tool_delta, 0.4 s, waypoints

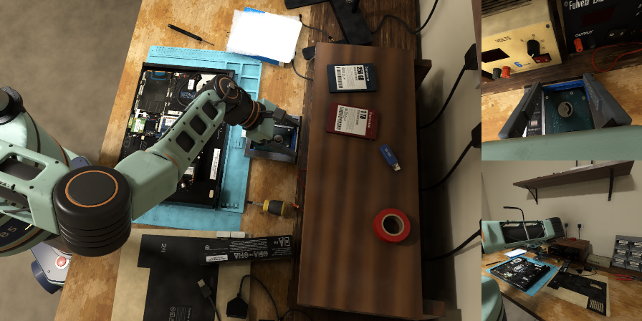R 94 932 449, 74 66 -11, -15 0 -99, 69. Camera 962, -3 92 39, 100 4 0

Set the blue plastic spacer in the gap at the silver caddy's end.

R499501506500500500491
